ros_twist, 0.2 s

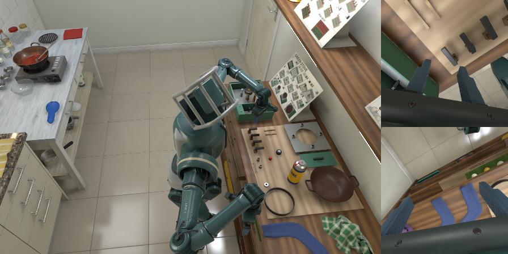R 271 -366 297, 0 0 -100, 0 100 0, 110. L 346 359 133, 0 1 -100, -59 -81 0, 45. Base. Camera 139 -852 1390, -12 65 -75, 99 16 -1

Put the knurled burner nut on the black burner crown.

right_twist: {linear: {x: 0.000, y: 0.000, z: 0.000}, angular: {x: 0.00, y: 0.00, z: 0.00}}
right_gripper: {position: 0.110}
left_twist: {linear: {x: 0.037, y: -0.229, z: -0.034}, angular: {x: 0.00, y: 0.00, z: -0.29}}
left_gripper: {position: 0.045}
cmd_vel: {linear: {x: 0.000, y: 0.000}, angular: {z: 0.00}}
